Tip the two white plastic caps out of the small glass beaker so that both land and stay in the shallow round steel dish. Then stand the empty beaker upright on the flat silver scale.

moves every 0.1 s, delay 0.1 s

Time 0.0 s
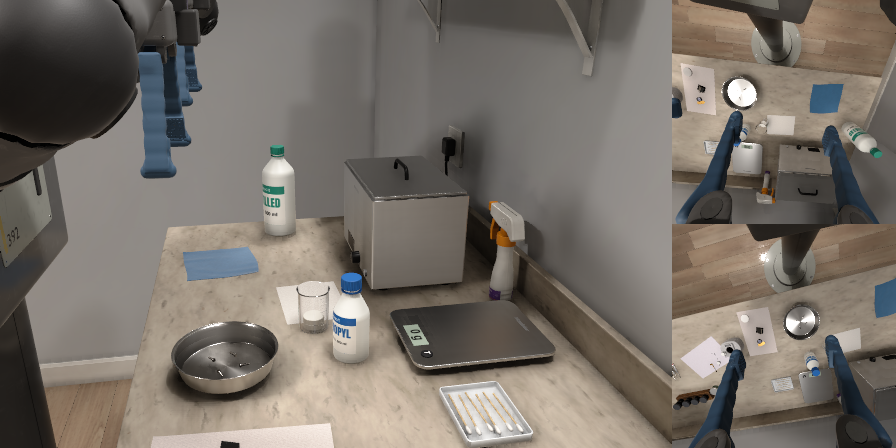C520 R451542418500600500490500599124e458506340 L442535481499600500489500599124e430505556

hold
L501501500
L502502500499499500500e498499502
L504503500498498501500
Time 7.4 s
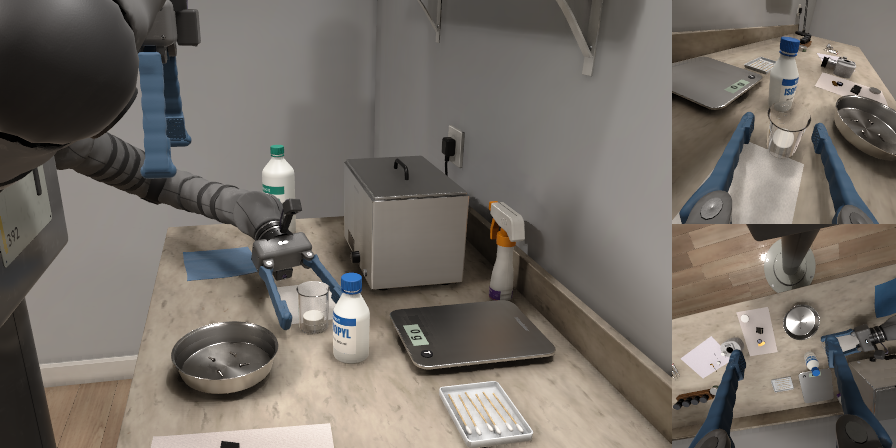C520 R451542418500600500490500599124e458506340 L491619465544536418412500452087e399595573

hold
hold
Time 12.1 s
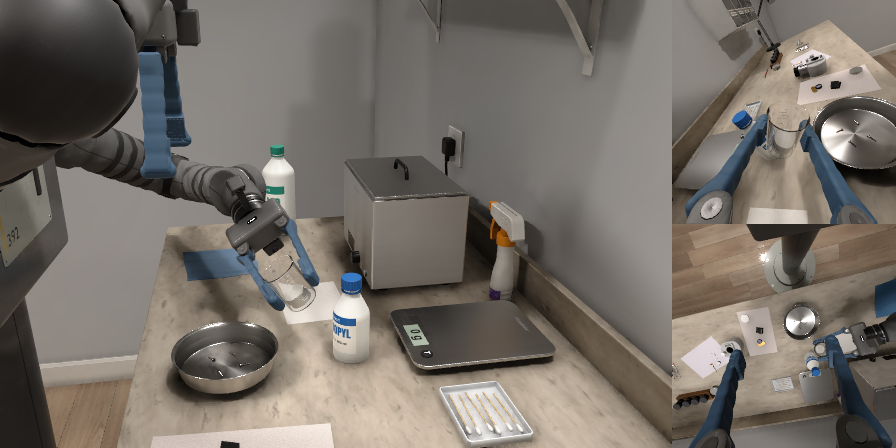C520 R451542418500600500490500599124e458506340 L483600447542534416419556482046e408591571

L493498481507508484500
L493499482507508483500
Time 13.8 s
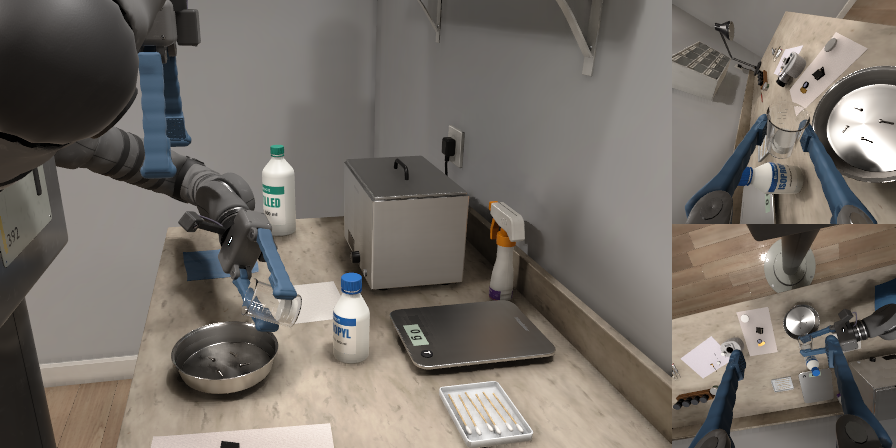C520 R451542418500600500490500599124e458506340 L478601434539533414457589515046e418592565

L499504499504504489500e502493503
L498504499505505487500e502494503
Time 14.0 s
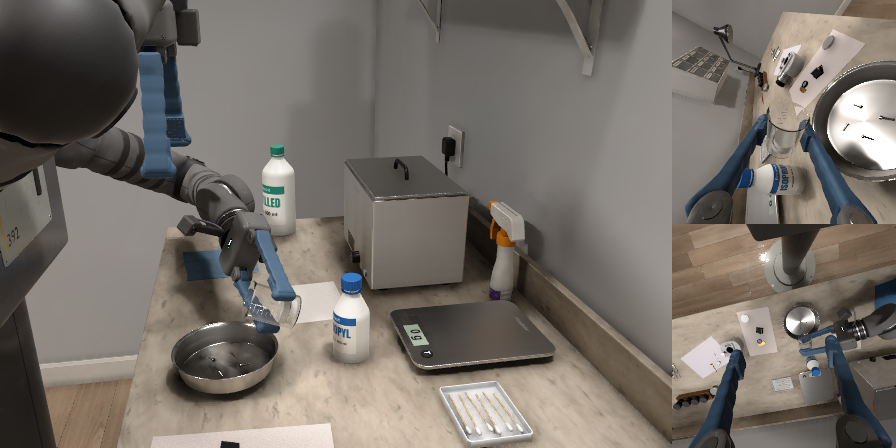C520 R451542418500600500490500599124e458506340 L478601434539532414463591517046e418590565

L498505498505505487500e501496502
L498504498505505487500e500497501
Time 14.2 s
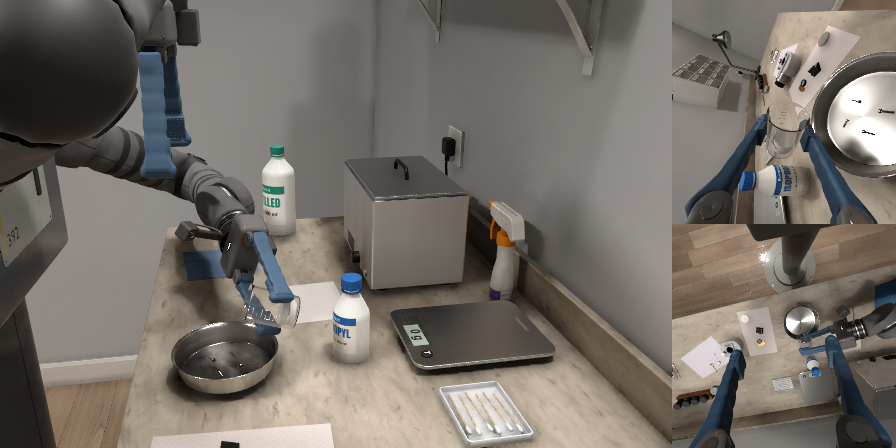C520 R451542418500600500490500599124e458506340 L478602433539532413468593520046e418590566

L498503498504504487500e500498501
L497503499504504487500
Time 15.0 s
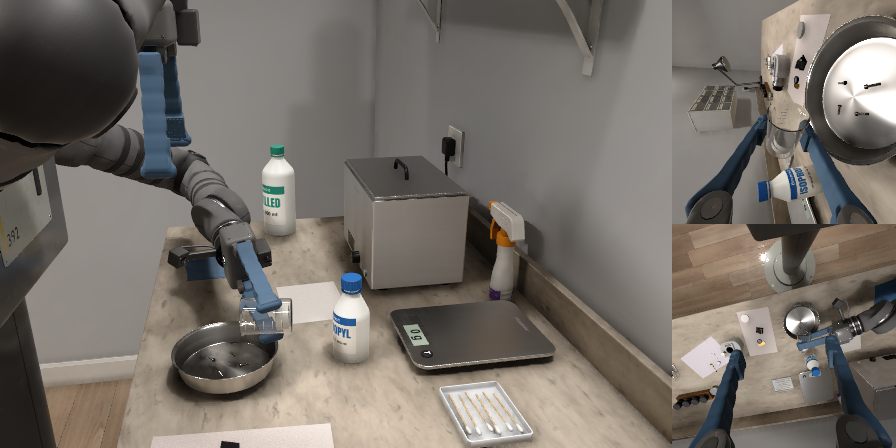C520 R451542418500600500490500599124e458506340 L476604433539528413500595531046e418589566

L497501499503502491500
L497500500502502492500
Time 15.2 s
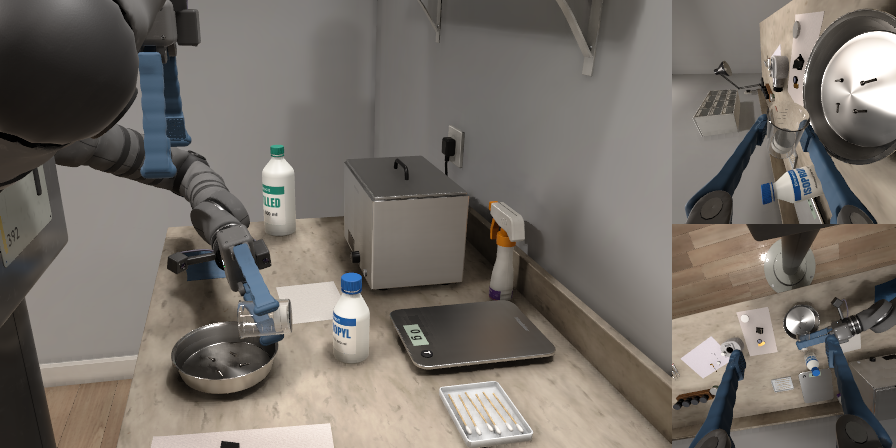C520 R451542418500600500490500599124e458506340 L476604432539527412506594532046e418589566

L497500499502502492500
L498500500502502492500e496505500
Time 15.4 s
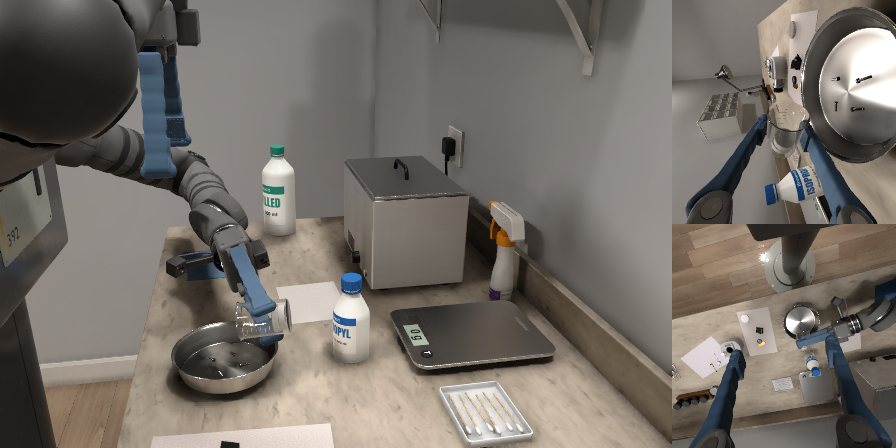C520 R451542418500600500490500599124e458506340 L475604432540527412513593534046e417589567

L498500500503502492500e495506499
L498500500503502492500e495507499
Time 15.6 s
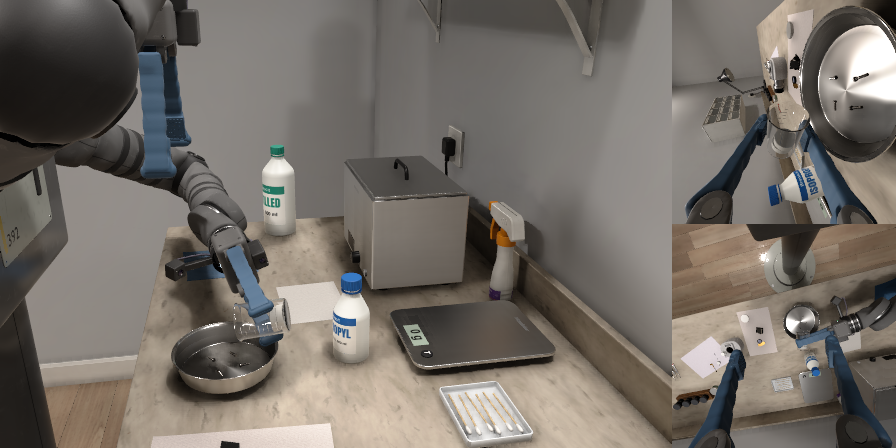C520 R451542418500600500490500599124e458506340 L475604432540526412518592535046e416590567

L497500500503502492500e495506499
L497500499502502492500e495506499
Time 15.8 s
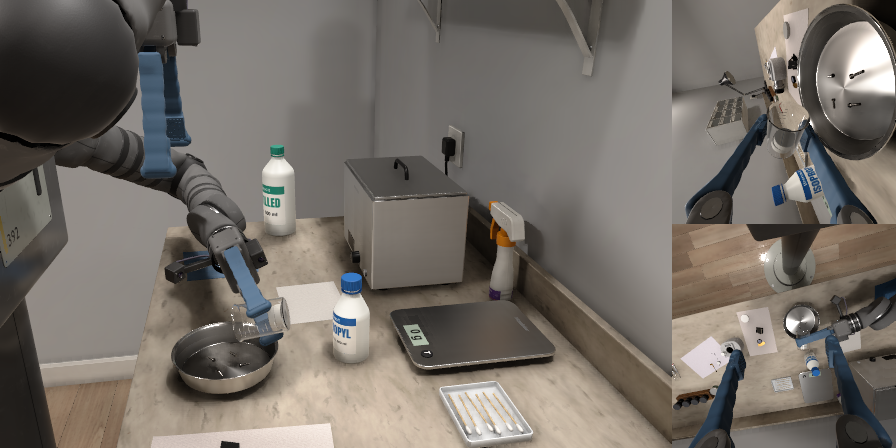C520 R451542418500600500490500599124e458506340 L474604432540526412521591536046e416591566

L497500499502502492500e495506499
L497500499502502491500e495507499
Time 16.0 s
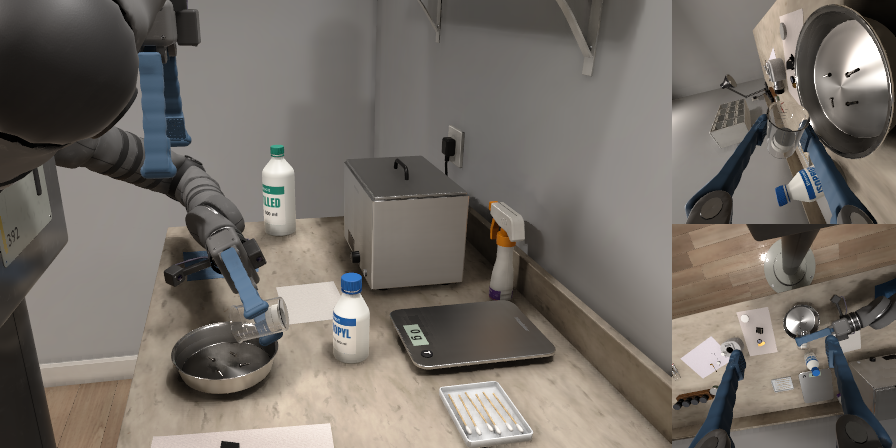C520 R451542418500600500490500599124e458506340 L474604432540525412527589537046e415592566

L497500499503502491500e494507499
L496501499503502492500
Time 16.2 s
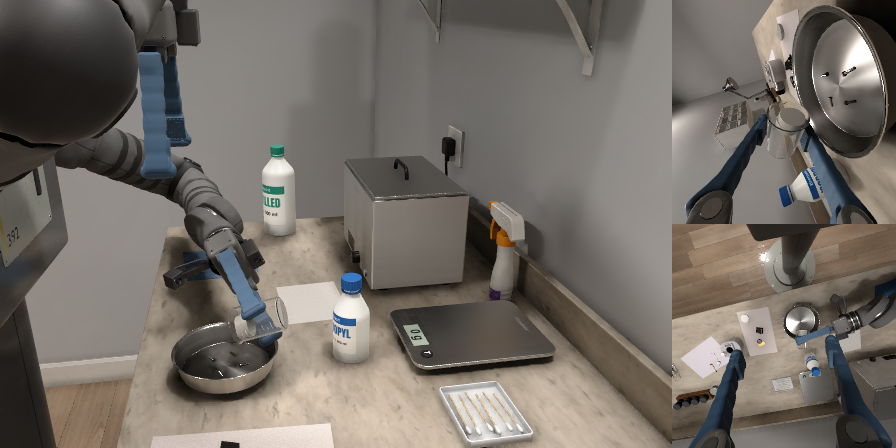C520 R451542418500600500490500599124e458506340 L473604432540524412531587538046e414593566

L497501499503501492500
L497500500502501492500e494506499
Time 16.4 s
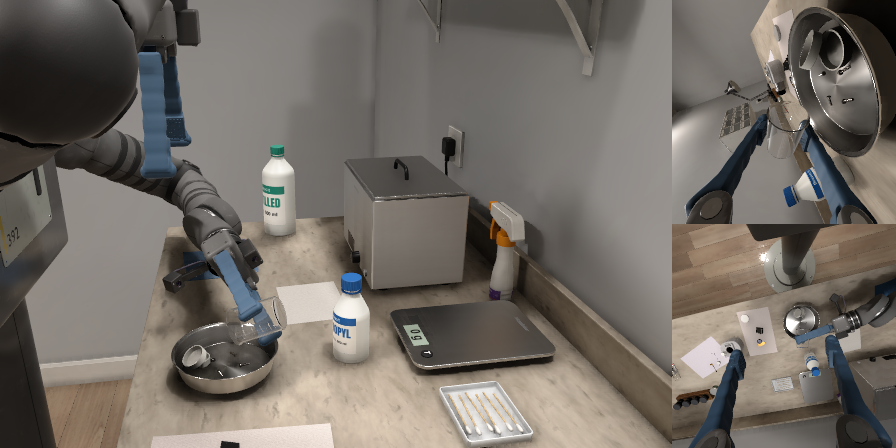C520 R451542418500600500490500599124e458506340 L473605432541524412536585539046e413594566

L496499500502501492500e493507499
L496499500502502492500e493507499
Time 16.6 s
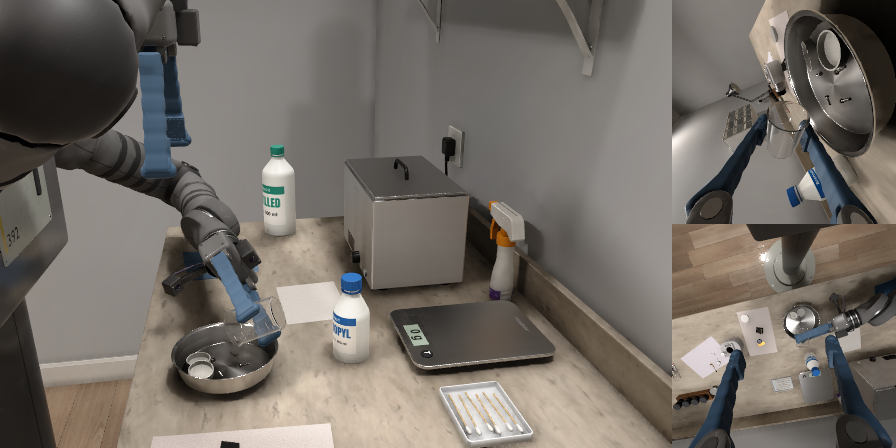C520 R451542418500600500490500599124e458506340 L472604432541523412541582540046e412596566

L496500500502502493500e494506499
L497500500502501494500e495506499
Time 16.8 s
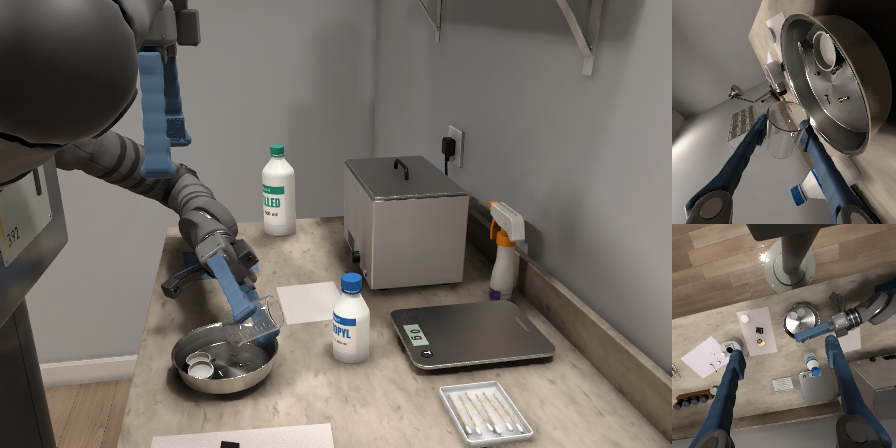C520 R451542418500600500490500599124e458506340 L472604432541522412544580541046e411596566

L498500500502501495500e495505498
L499500500501500496500
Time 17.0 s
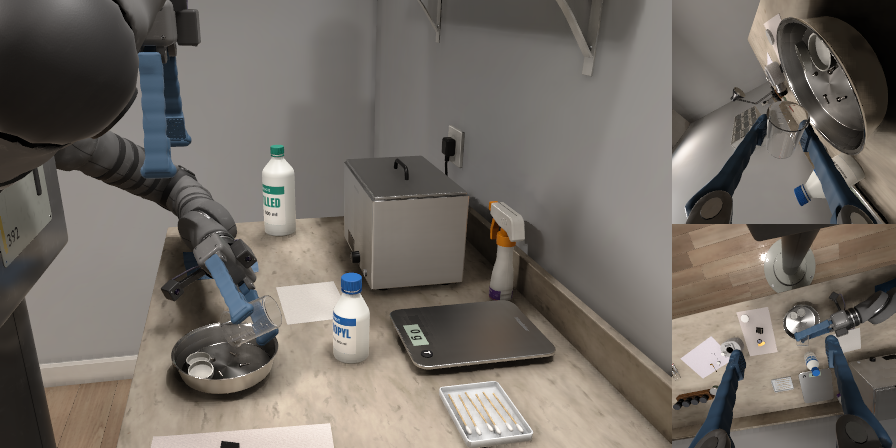C520 R451542418500600500490500599124e458506340 L471604432542521412548577541046e410598565

L499500500501500497500
hold
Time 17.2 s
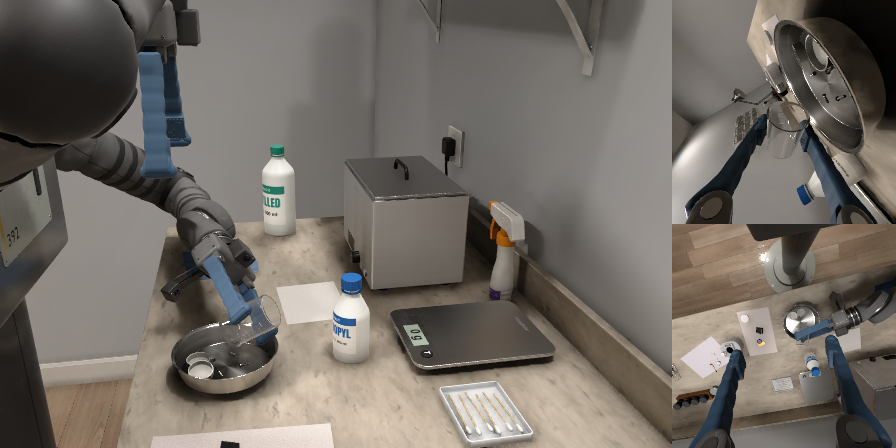C520 R451542418500600500490500599124e458506340 L471604431542521412550576542046e409599565

hold
hold
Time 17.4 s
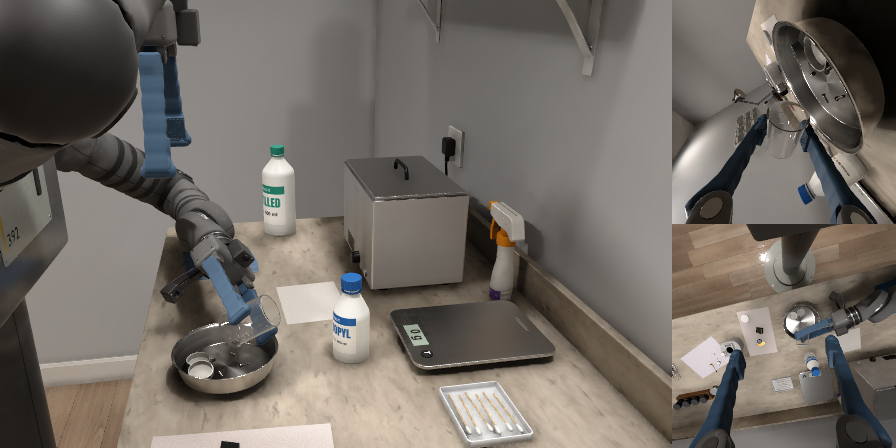C520 R451542418500600500490500599124e458506340 L471604432542521412551575542046e409599565

L501497500
L501494500499501501500
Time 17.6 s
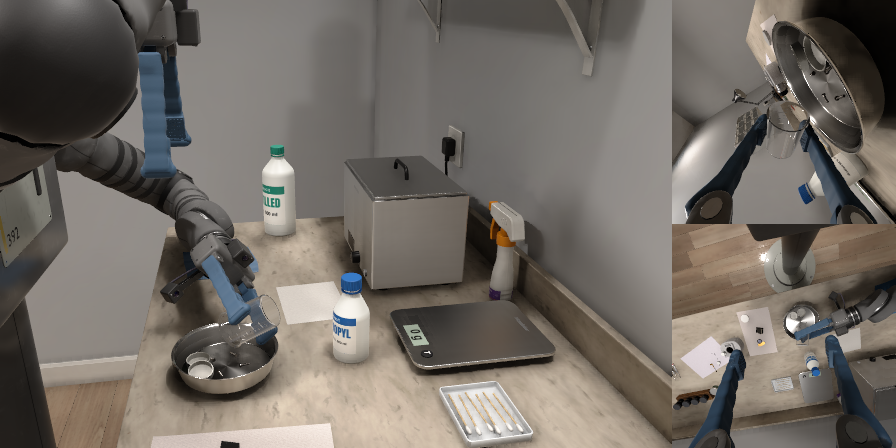C520 R451542418500600500490500599124e458506340 L471604432542521412551575542046e409599565

L503487501497501502500
L504482502495501502500
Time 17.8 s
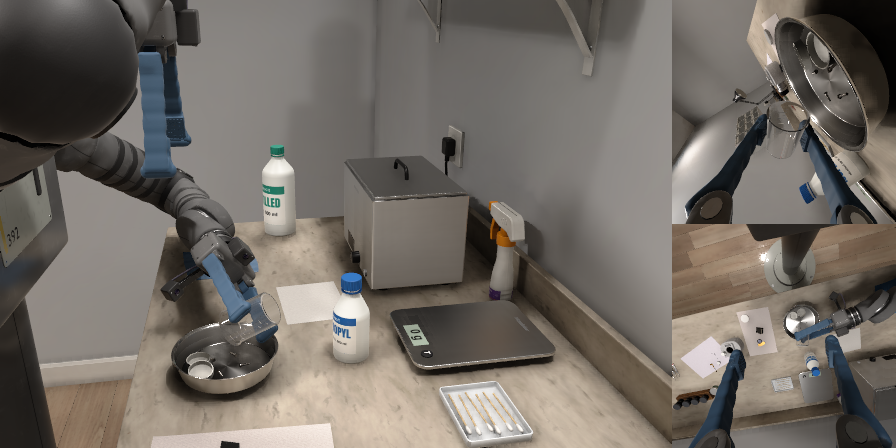C520 R451542418500600500490500599124e458506340 L471603432542521412551575542046e410598565

L506477503494500503500
L507474505493500503500
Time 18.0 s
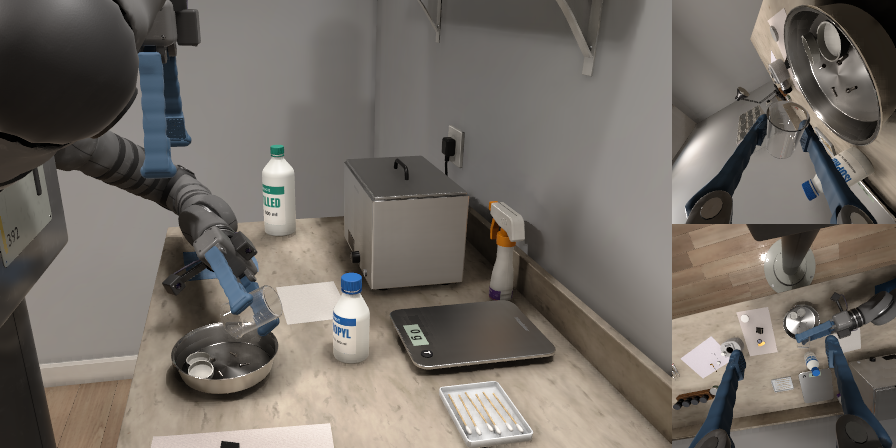C520 R451542418500600500490500599124e458506340 L472599432541518411549578539046e411596566

L508472506493500503500
L509473508493501503500
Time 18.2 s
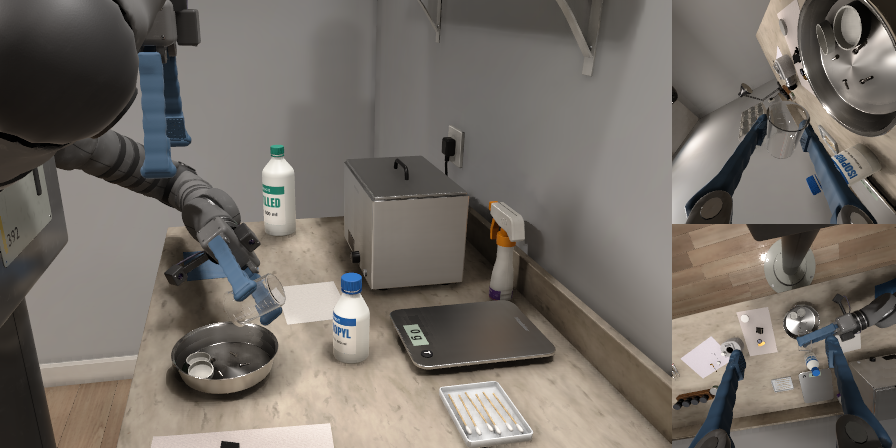C520 R451542418500600500490500599124e458506340 L473594433541515410548580535046e412594567

L510474507493501503500
L510478507494500503500
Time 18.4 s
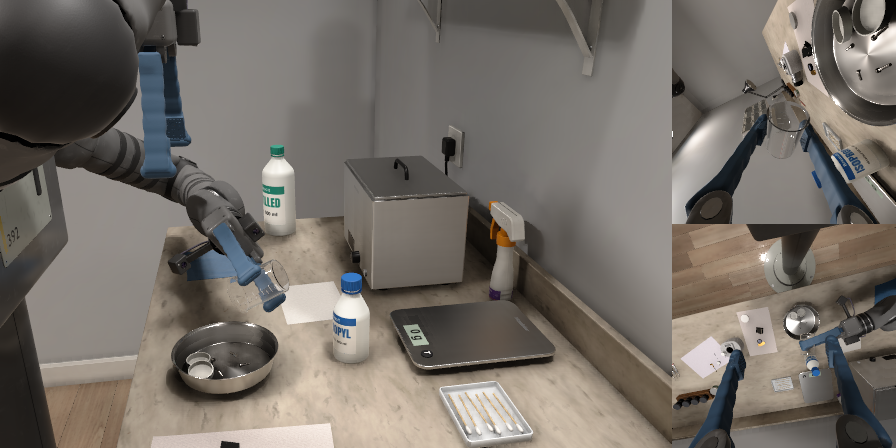C520 R451542418500600500490500599124e458506340 L475590434540512409547583532046e413590569

L508483505495500503500
L507488504
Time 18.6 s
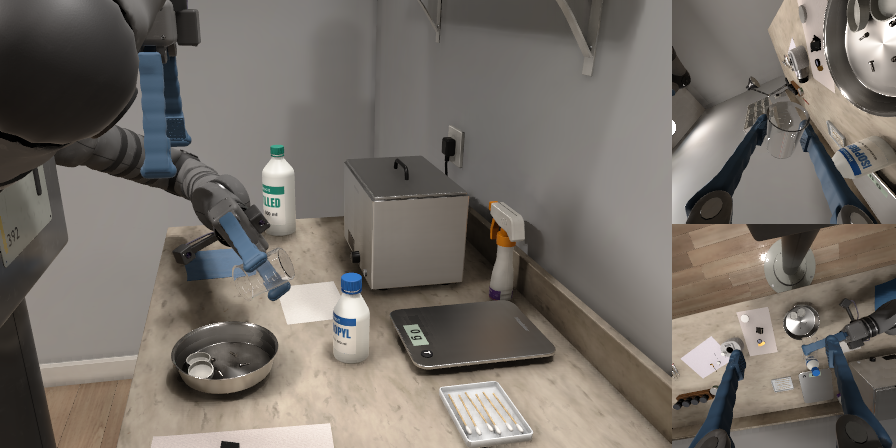C520 R451542418500600500490500599124e458506340 L476587435540511409545584530046e413589569

L504494502498500501500
hold
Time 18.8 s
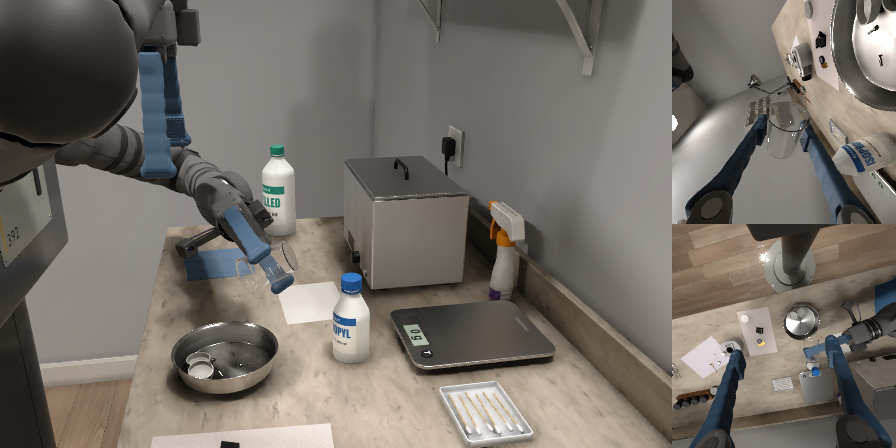C520 R451542418500600500490500599124e458506340 L477585436540510409544585528046e414588570

L500499500
hold
hold
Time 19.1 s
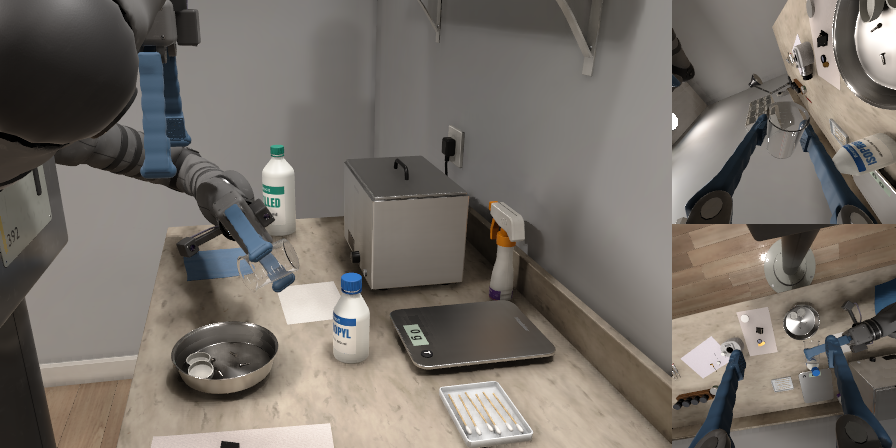C520 R451542418500600500490500599124e458506340 L477585436540509409544585528046e414587570

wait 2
L499498498499501501500
L498494494497502503500
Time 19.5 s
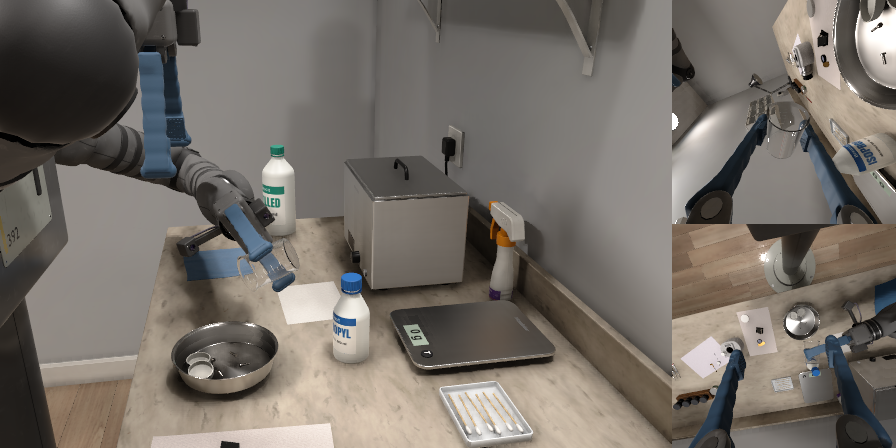C520 R451542418500600500490500599124e458506340 L477585436540509409544585528046e414587570

L498489490495504506500
L498483486492505509500
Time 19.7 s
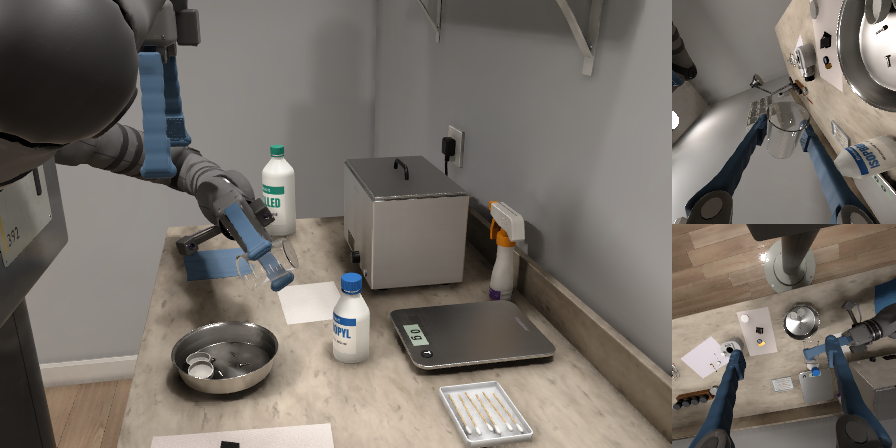C520 R451542418500600500490500599124e458506340 L477583435538508408543587525046e415587570

L499477484489506513500
L502473483486506516500
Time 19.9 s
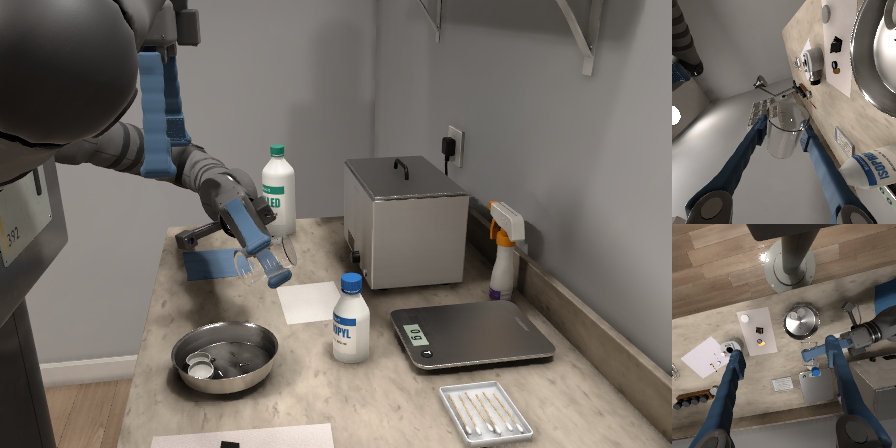C520 R451542418500600500490500599124e458506340 L477581432535506406538590520046e418585569

L506472485484505518500
L510474489484503519500
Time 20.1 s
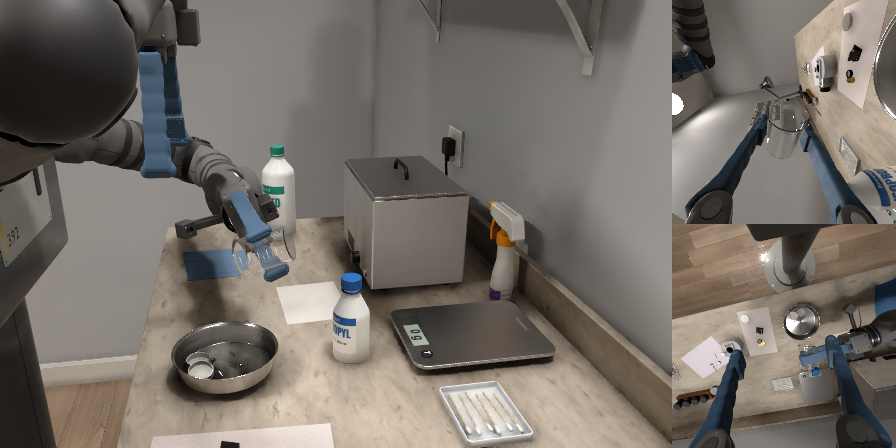C520 R451542418500600500490500599124e458506340 L477575429530499405527596508046e424579567

L513477493485501518500e519477495
L517479497485499518500e519471496
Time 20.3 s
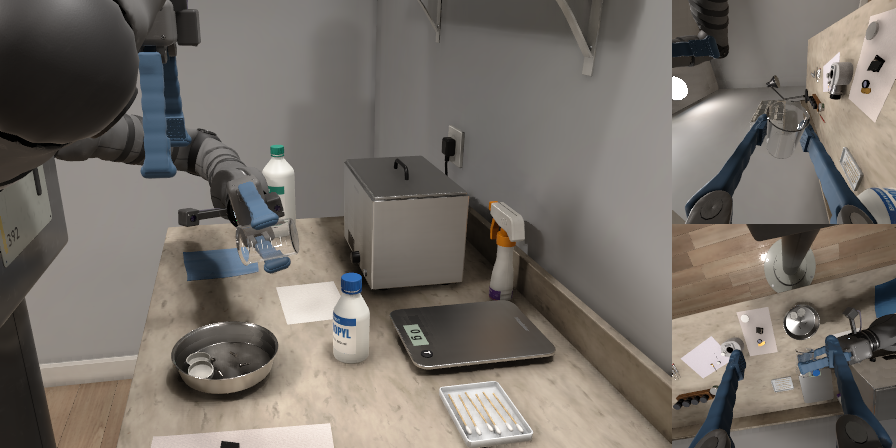C520 R451542418500600500490500599124e458506340 L479570427530494405516599499046e427575566

L525479500483497521500e521462495
L536478505480495524500e523458492
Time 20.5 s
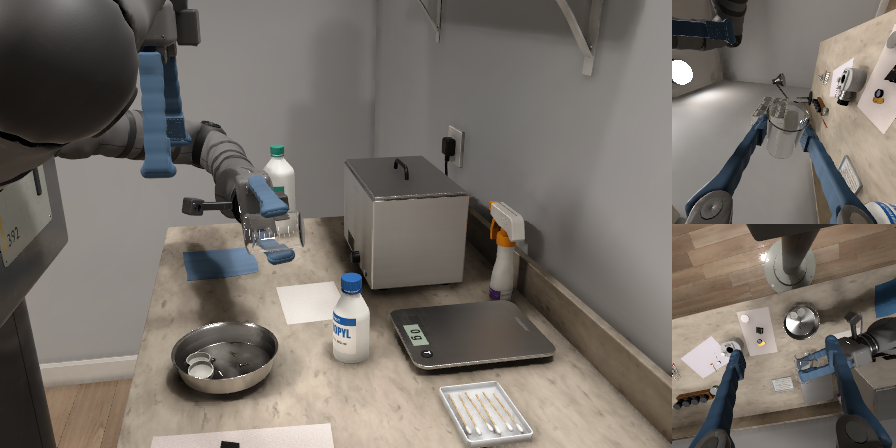C520 R451542418500600500490500599124e458506340 L483567427532488406505599489046e431569565

L546479510477492526500e523458489
L553481517477489525500e520461488
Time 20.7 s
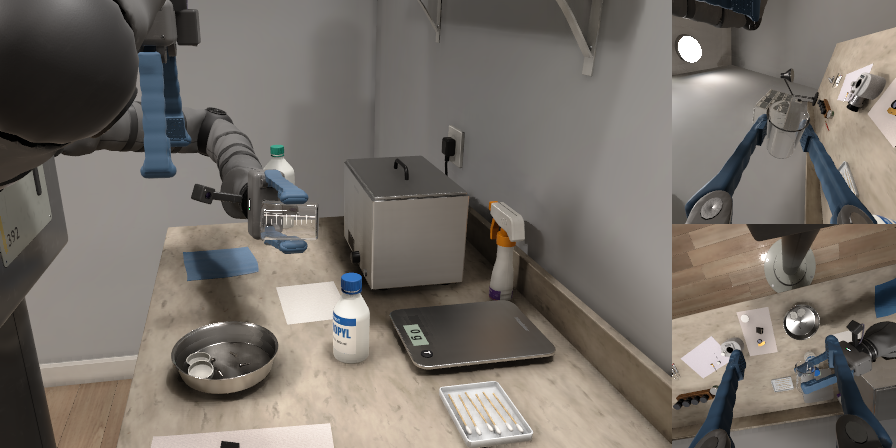C520 R451542418500600500490500599124e458506340 L490563428537482409490597476046e435562564

L554484522478487523500e517465488
L553487527480486519500e514469489
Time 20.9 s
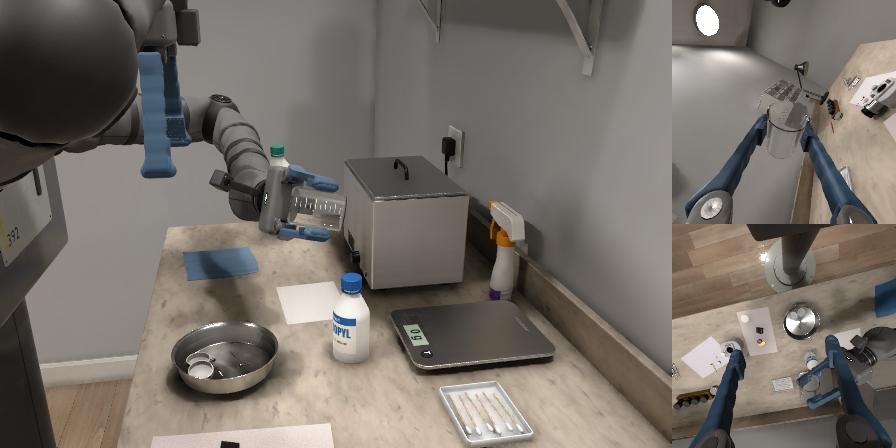C520 R451542418500600500490500599124e458506340 L499560431546476415478590463046e438556562

L548490528483486515500e511473490
L541491527487487511500e509478492
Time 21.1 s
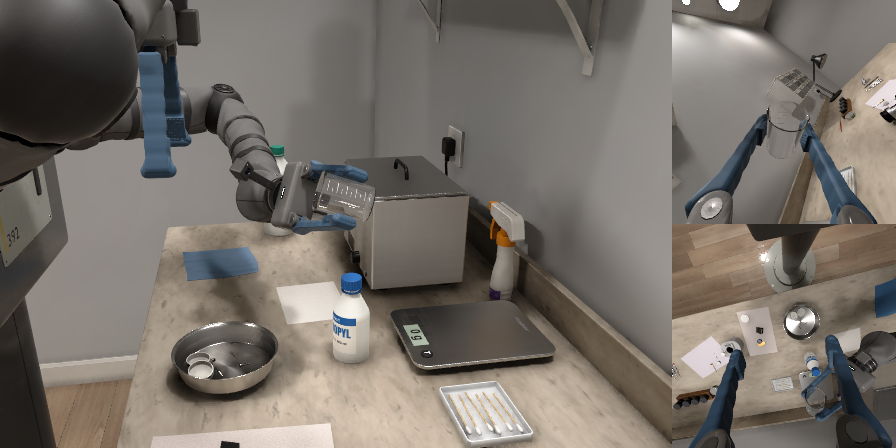C520 R451542418500600500490500599124e458506340 L508558436555472422473583451046e440551560

L531493522490489508500e506483493
L521496516493492505500e504488495
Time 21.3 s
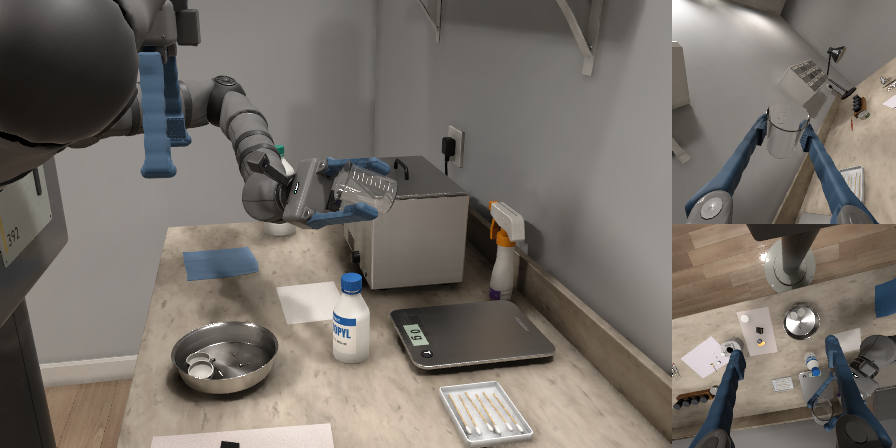C520 R451542418500600500490500599124e458506340 L514557440562470427472578444046e441547559

L512498509
hold
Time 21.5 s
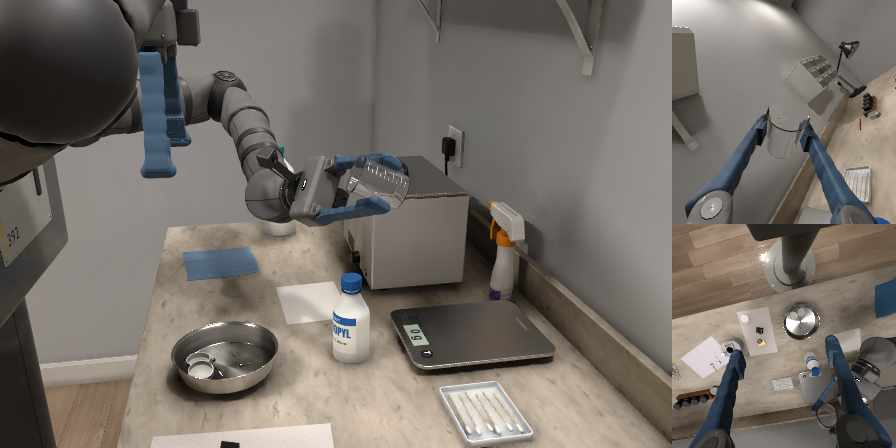C520 R451542418500600500490500599124e458506340 L517556442565469431473576441046e442546558

hold
hold
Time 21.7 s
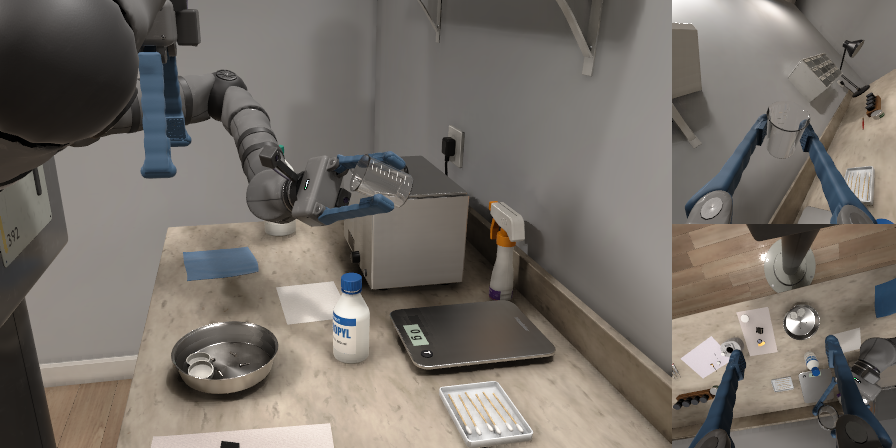C520 R451542418500600500490500599124e458506340 L517556443565469431473576440046e442546558

hold
L501500500500500501500
L503501502499499502500
L508502503498498504500
